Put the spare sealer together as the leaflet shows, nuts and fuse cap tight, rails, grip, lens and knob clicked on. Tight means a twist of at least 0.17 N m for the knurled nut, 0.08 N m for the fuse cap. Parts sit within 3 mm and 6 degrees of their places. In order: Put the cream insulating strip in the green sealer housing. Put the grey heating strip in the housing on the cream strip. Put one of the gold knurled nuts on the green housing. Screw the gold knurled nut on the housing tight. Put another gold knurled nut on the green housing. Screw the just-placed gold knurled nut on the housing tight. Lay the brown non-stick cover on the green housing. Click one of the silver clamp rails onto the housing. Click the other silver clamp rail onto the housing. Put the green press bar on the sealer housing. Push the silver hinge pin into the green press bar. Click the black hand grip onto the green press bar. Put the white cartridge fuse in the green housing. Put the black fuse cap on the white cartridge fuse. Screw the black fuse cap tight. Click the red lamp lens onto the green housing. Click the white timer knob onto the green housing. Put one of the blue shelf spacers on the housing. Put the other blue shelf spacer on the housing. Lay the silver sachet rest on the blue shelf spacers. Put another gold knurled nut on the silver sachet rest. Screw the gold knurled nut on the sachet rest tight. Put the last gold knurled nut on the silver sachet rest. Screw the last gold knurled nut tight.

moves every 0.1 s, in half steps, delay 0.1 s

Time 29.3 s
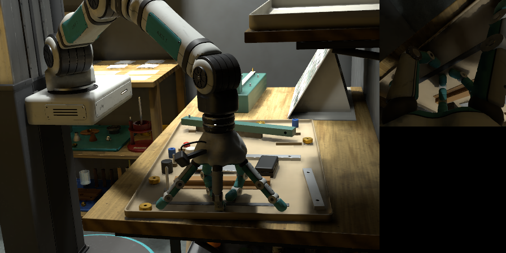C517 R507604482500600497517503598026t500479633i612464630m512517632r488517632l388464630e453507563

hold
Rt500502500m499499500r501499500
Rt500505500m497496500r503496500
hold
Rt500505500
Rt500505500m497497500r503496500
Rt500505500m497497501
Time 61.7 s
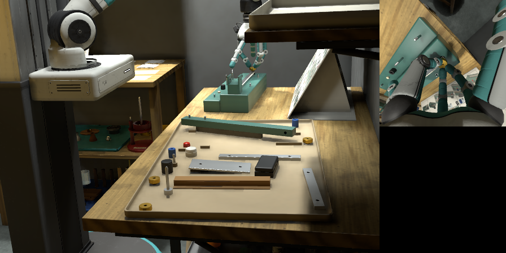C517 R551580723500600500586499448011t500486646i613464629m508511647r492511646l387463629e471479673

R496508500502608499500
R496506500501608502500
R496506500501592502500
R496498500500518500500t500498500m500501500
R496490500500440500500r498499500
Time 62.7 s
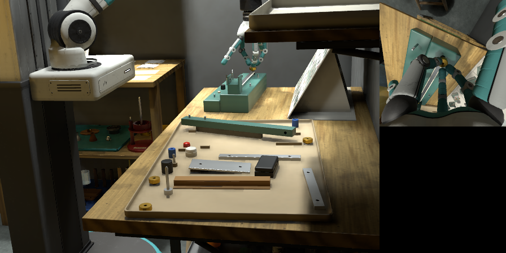C517 R551579723500600500577500436013t500485647i613464629m508512647r491511647l387463629e470478672

R499498496500396500500
R499498498500396500500
R497498499500396500500
R497498499500402500500
R497496499500440500500
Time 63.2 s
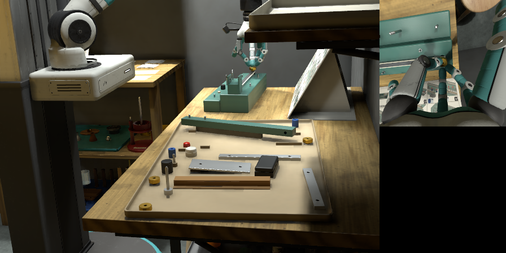C517 R551579723500600500593500538012t500486647i613464629m508511647r491511647l387463629e470478672

R497498499500480500500
R497498499
hold
R497498499500494500500
R497506499500456500500
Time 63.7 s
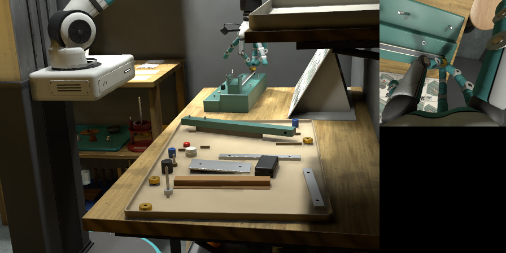C517 R551579723500600500584500554012t500486647i613464629m508511647r491511647l387463629e470478672

R497514497500422500500
R497512497500470500500
R497508497500550500500
R497508497500594500500
R497508497500606500500
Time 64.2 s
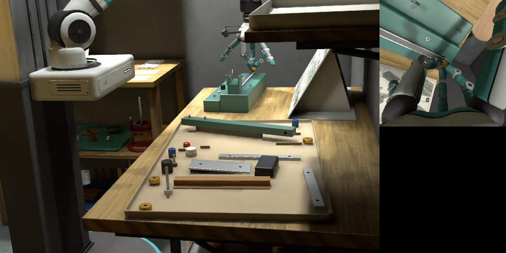C517 R551580723500600500575500566011t500486647i613464629m508511647r492511646l387463629e471478672

R497508499500608500500
R496508500500608500500t500499500m500501499
R495508498501608502500
R495508498501606502500
R496508500500606500500
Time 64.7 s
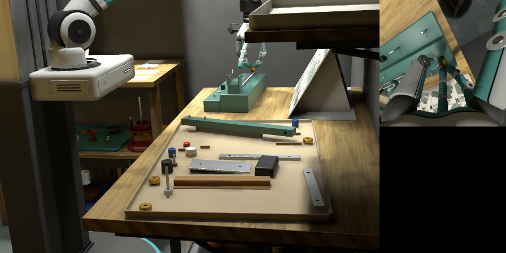C517 R551580722500600500593500464012t500486646i613464629m509511646r493511646l387463629e471479672

R496506500500608500500m500500501r498500501
R496506500502608499500t500499501
R497506499502606499500
R497506499500606500500r497500501
R496500501500552500500m499500500
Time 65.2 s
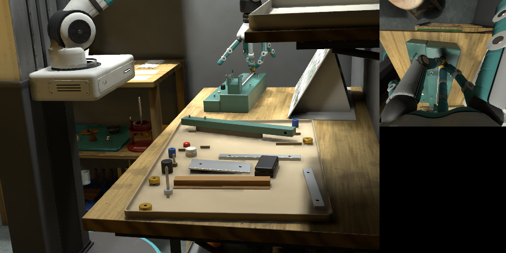C517 R551580722500600500522500402012t500486646i613464629m509512647r493512646l387463629e471479673

R496492501500468500500
R497486499500414500500
R497488499502398499500r499500500
R497494497500396500500r501500500
R497498497500394500500t500501500
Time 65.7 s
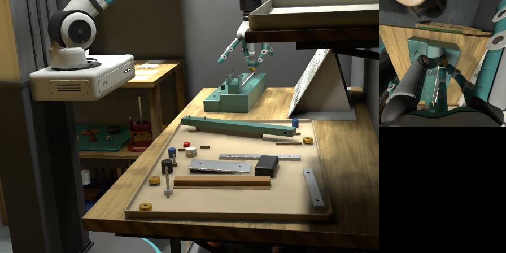C517 R551579723500600500564500423013t500485647i613464629m508512647r490511647l387463629e470478672

R497498499500394500500
R499498498500396500500
R499496498500396500500
R497498499500396500500
R497498499500396500500
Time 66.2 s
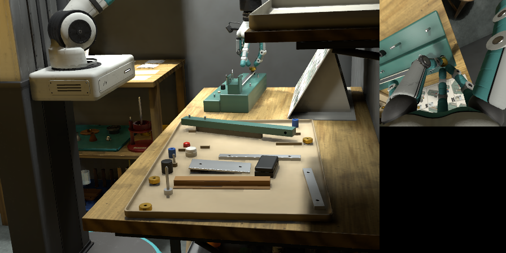C517 R551579723500600500600500502012t500486647i613464629m508512647r491511647l387463629e470478672

R497504499500396500500
R497512499500396500500
R497514499500436500500
R497508499500518500500
R497508499498582501500r501501500
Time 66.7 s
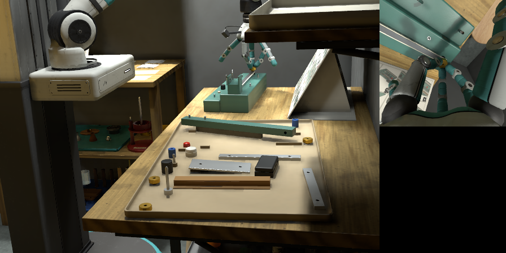C517 R551580723500600501565499576012t500486647i613464629m508512647r491511646l387463629e471478672

R497508499498604501500
R497508499500606500500t500499499
R495508498502608499500
R495508498500608500500
R495506498501608502500
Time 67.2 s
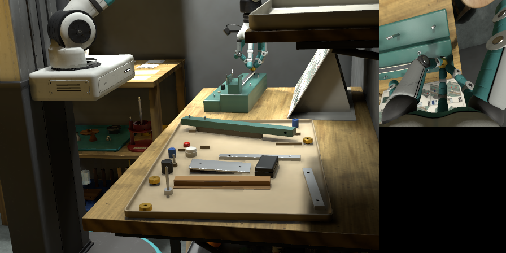C517 R551581723501600500600499491012t500486646i613464629m509511647r493511646l387463629e471478673

R496506500501606502500t500500501
R495506498500606500500m499501500r499500501
R495506498500608500500r498500501
R495506498501608502500
R496506500501606502500
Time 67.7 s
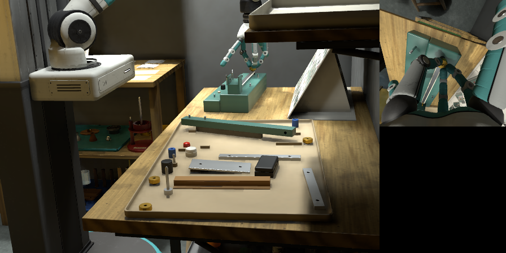C517 R551581723501600500556499417012t500486646i613464629m509511647r493512646l387463629e471479673

R496504500500580500500m498502500r497499502
R496494500500502500500
R496488500500430500500r496499502
R497488499502402499500m500499500
R497492497502396499500m501499500r500500499
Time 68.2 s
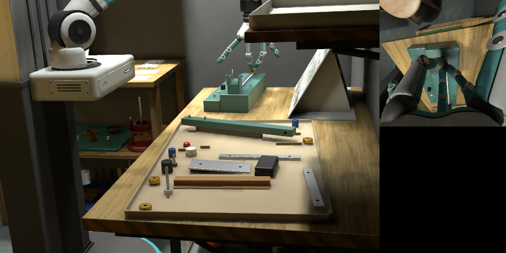C517 R551580723500600499532499405013t500486647i613464629m507512647r491512648l387463629e471478673

R497496497500396500500r502500499
R497498499500396500500
R498498501500396500500
R499498498500396500500
R499496498500396500500
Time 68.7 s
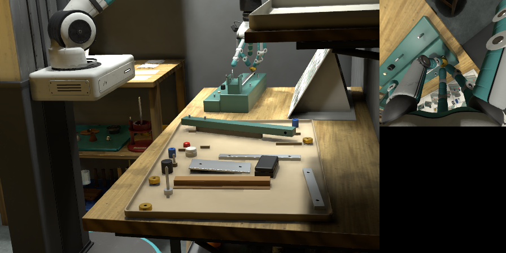C517 R551579723500600500597500474012t500486647i613464629m508511647r492511647l387463629e470478672

R497498499500396500500
R497500499500396500500
R497508499500394500500
R497514499499410498500
R497512499499484498500
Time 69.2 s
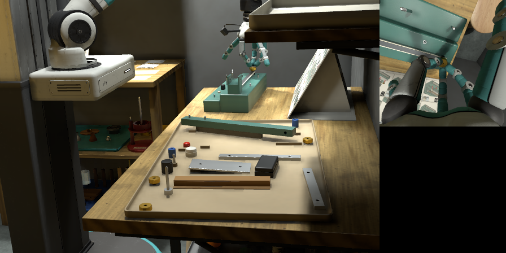C517 R551580723500600500568500573012t500486647i613464629m508511647r492511647l387463629e471478672

R497508497500562500500r500501500
R497508497501598502500r500501500
R495508498501606502500
R496508500500608500500
R496506500500608500500r499501501
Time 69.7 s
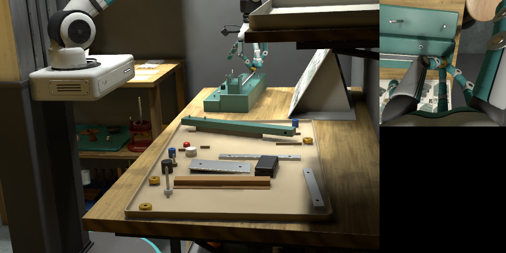C517 R551581723500600500596499529012t500486647i613464629m509511646r492511646l387463629e471478672

R496506500501608502500
R496506500501608502500
R495508498500606500500
R496508500500606500500r499501501
R496506500500608500500m499501501
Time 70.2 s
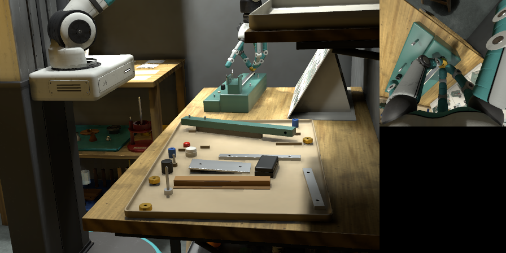C517 R551581723501600500570499429012t500486646i613464629m509511646r492511646l387463629e471479673

R496506500501608502500
R496506500501600502500
R495500498500536500500
R496490500500452500500
R496488500500408500500t500499500
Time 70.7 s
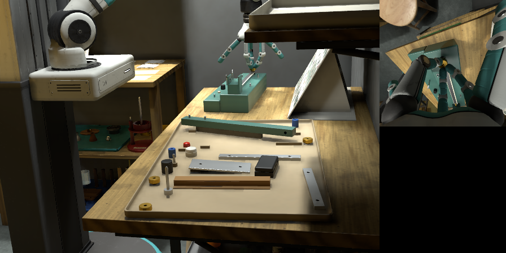C517 R551580723500600499516499401013t500486647i613464629m508512647r492512647l387463629e471478673

R497490499502398499500r500499500
R497494497500396500500m500499499
R499496496500394500500t500501500
R497498499500396500500t500501500
R497498499500396500500
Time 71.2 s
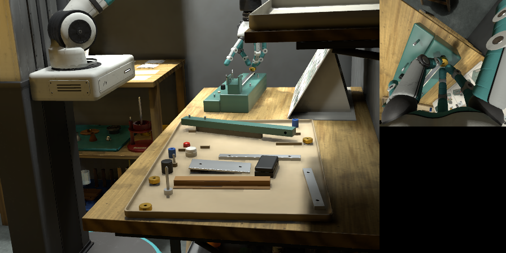C517 R551579723500600500586500449012t500485647i613464629m508511647r491511647l387463629e470478672

R497498499500396500500
R499498498500396500500
R499498498500398500500
R497498499500432500500
R497498499500474500500
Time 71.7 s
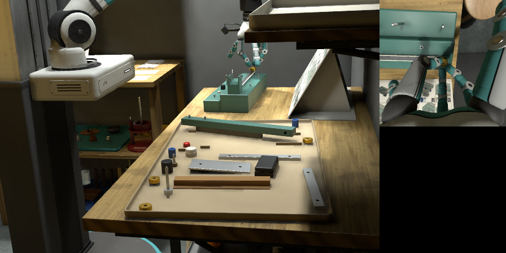C517 R551579723500600500590500543011t500486647i613464629m508511646r491511647l387463629e470478672

hold
R497496499500500500500
hold
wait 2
R497508499500456500500
R497516499500418500500
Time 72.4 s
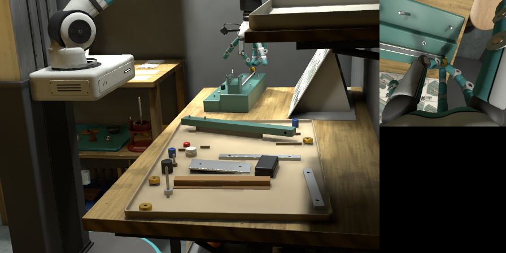C517 R551579723500600500582500557011t500486647i613464629m508511646r491511647l387463629e470478672

R499514498500468500500
R497510497500550500500m502501501
R497508497500594500500r501500499
R497508497498606501500t500499500m502502502
R497508497498608501500
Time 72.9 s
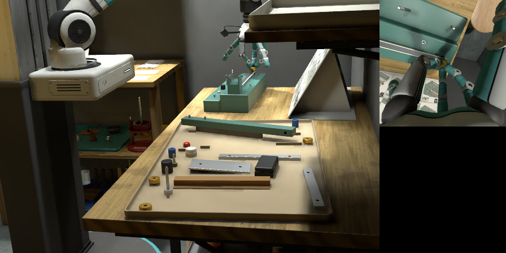C517 R551580723501600500591499542010t500487646i613464629m508510645r492511647l387463629e471479673

R497508497500608500500m501503503
R494508496500606500500t500499501m501504503
R494508496501606502500m501505503
R494508496501608502500t500499501m501506503
R494508496501608502500r500499500
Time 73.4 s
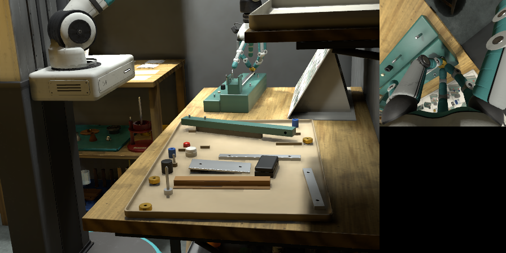C517 R551580723501600500585500447011t500486647i613464629m508509645r492512647l387463629e471478672

R495508498499606503500m501507504
R495508498499606503500
R495508498500606500500m502507504
R493502498500552500500m502508504
R493494498501468502500t500500499r500498499
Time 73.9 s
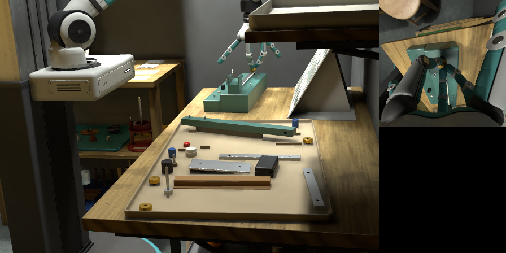C517 R551580723501600500507500400012t500485647i613464629m508509646r492512647l387463629e471478672

R495490498501414502500
R499492496500398500500
R499494498500396500500m499498498r501500500
R497496499500394500500m499495497r500501500
R497498499500394500500
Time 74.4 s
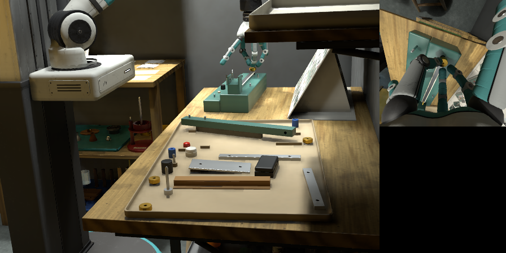C517 R551579723500600500578500437014t500486646i613464629m509515648r492511646l387463629e470478672

R497498499500396500500
R497498499500396500500
R497498499500396500500
R497498499500396500500
R497502499500396500500
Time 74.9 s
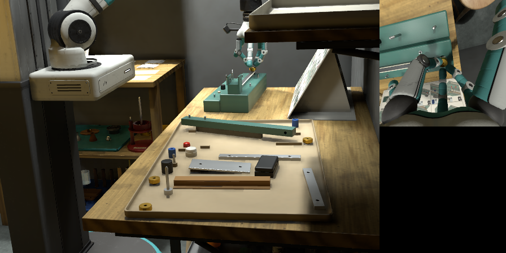C517 R551579723500600500598500522013t500486646i613464629m509512647r492512646l387463629e470478672

R499512498500396500500
R499514498500436500500
R497510497500518500500
R495508498500582500500r500502502
R495508498500604500500t500500501
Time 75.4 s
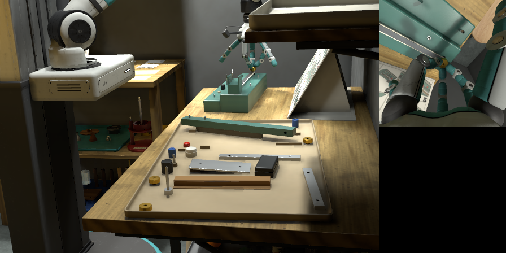C517 R551581723500600500570500571012t500486646i613464629m509512647r493510645l387463629e471479672

R495508498500608500500r498501503
R493508498501608502500r497502503
R493508498501606502500t500500501r496502503
R495510498501606502500
R493510498501608502500r495502503
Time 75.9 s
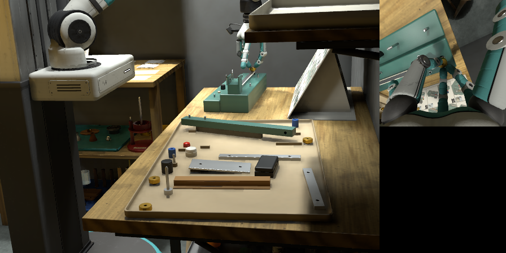C517 R551580723501600500596499472011t500486647i613464629m509512647r494511646l387463629e471478672

R493510498501608502500
R496510500501606502500r495502503
R496510500501606502500r494502503
R494510500501608502500t500499500
R494506500500582500500
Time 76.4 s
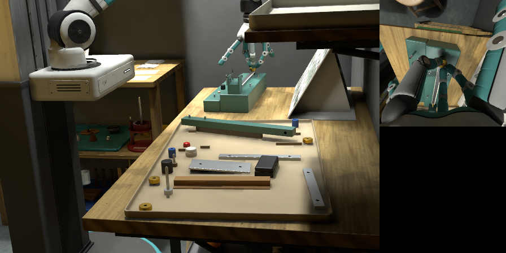C517 R551580722500600500529500404011t500487647i613464629m509512647r494511646l387463629e471479673

R496498500502502499500r493503503
R496490500502430499500
R496490500500400500500r494503503
R497492499500396500500r501500500
R497496499500396500500r504498498
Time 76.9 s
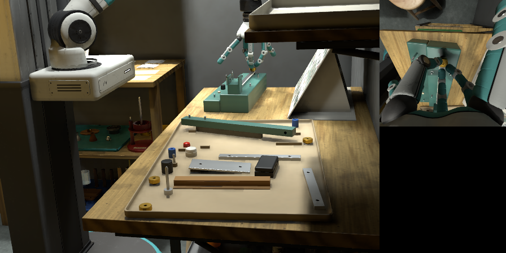C517 R551579723500600500558500419016t500486647i613464629m509512647r487514649l387463629e470478672

R497498499500396500500
R497498499500396500500
R499498498500396500500
R499496498500396500500
R497498499500396500500
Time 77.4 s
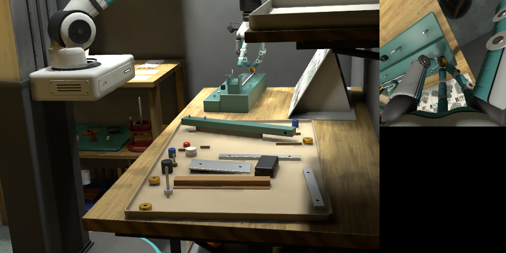C517 R551579723500600500600500504013t500486647i613464629m509512647r491512647l387463629e470478672

R497500499500396500500
R497508499500396500500
R497516499500410500500
R497512499500482500500
R497506497500562500500
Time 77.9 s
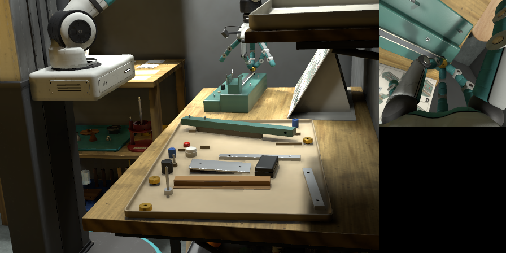C517 R551581723500600500562500578012t500486647i613464629m509511646r491510646l387463629e471478672

R497506497500600500500t500501499
R495506498500606500500m499500500
R496506500501606502500
R496506500501608502500
R497506497501608502500
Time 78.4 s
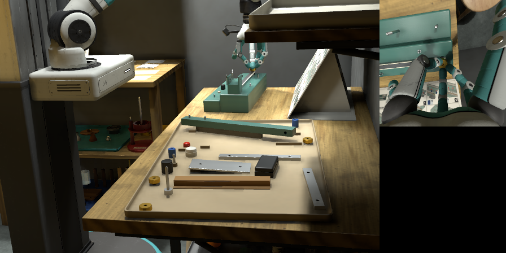C517 R551581723501600500600499500012t500486646i613464629m509511646r492511646l387463629e471479673

R495506498500606500500m498500500r499500501
R495506498500606500500
R496506500501608502500
R496506500501608502500t500500501
R496506500500608500500
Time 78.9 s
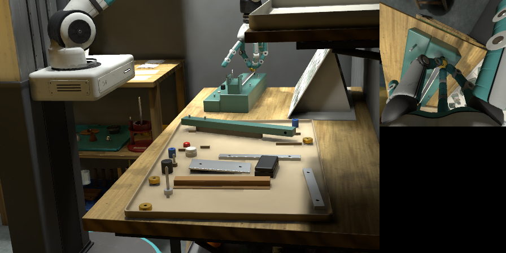C517 R551581722500600500554500416012t500486646i613464629m509511647r492512646l387463629e471479673

R496506500500602500500
R496498500500536500500
R496490500500452500500r498499501
R496488500500406500500t500499501
R497490499502396499500t500499500m500499500r500499500
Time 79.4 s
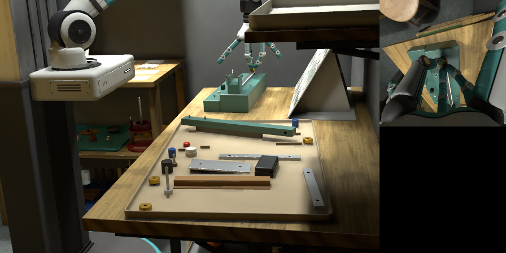C517 R551580723500600499533499406012t500486647i613464629m507512647r491511647l387463629e470478672

R499494496500396500500m501500500r501500499
R499496496500396500500
R497498499500396500500
R497498499500396500500
R497498499500396500500
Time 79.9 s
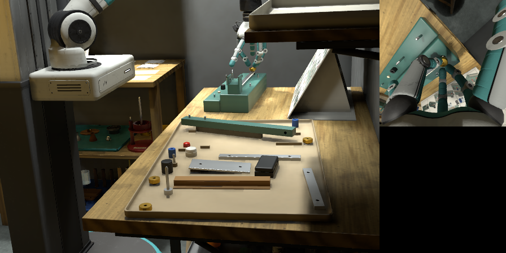C517 R551579723500600500597500476012t500486647i613464629m508511647r492511646l387463629e470478672

R497498499500396500500
R497498499500398500500
R497498499500432500500
R499498498500474500500
hold
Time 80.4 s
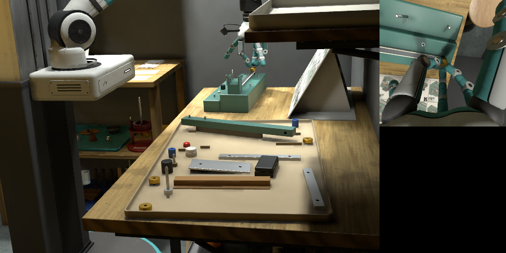C517 R551579723500600500585500553012t500486647i613464629m508511647r492511646l387463629e470478672

hold
R497506499500456500500
R497514499500418500500
R497512499500468500500
R495506498500550500500
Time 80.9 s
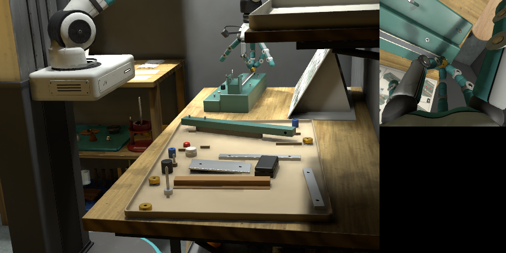C517 R551581723500600500562500579012t500486647i613464629m507511646r491511646l387463629e471479672

R497506497500594500500t500501500
R497506497498606501500
R497506497498608501500
R495506498500608500500m500501501r499500501
R495506498500606500500t500500499
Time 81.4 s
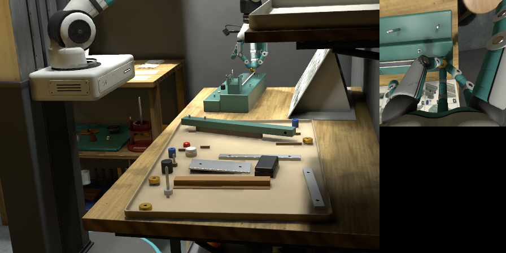C517 R551581723500600500600500503012t500486647i613464629m508511646r492511646l387463629e471478673

R497506497500606500500
R497508499501608502500m500501501
R495506498501608502500m500502501
R495506498500606500500
R496506500500606500500r498500501
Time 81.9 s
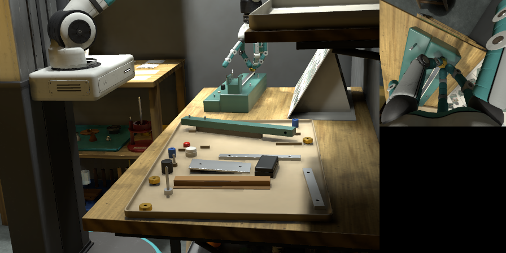C517 R551581722500600500558500418011t500486646i613464629m509510646r493511646l387463629e471479673

R496506500500606500500t500500501m500503501
R496500500500552500500
R496492500500468500500m499503501
R496486500501414502500m499503501r497499501
R497488499500398500500m499500500r499500500
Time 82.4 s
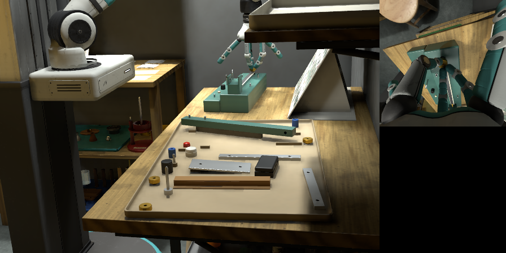C517 R551580723500600499530499404013t500486647i613464629m508512647r491511647l387463629e471478673

R497494497502396499500m500499500r501500500
R497498497500396500500r501500499
R499498498500396500500r501500499
R498498501500396500500
R497498499500396500500
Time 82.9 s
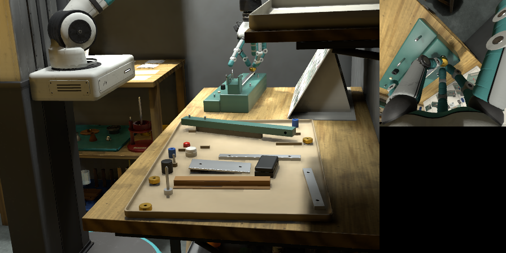C517 R551579723500600500593500463012t500486647i613464629m508512647r491511647l387463629e470478672

R497496499500394500500
R497496499500396500500
R497504499500396500500
R497514499500396500500
R499514498500436500500
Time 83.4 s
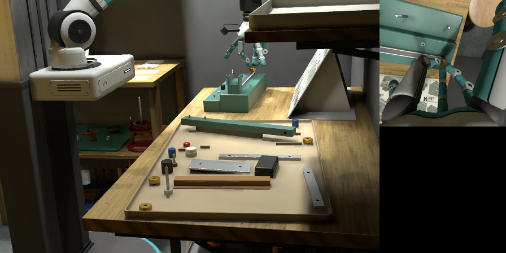C517 R551580723500600500582500558012t500486647i613464629m508512647r492511646l387463629e470478672

R497508497500518500500
R497508497500582500500r500502502
R495508498498604501500m500499499r500502502
R495508498499606503500r499503502
R496508500501606502500
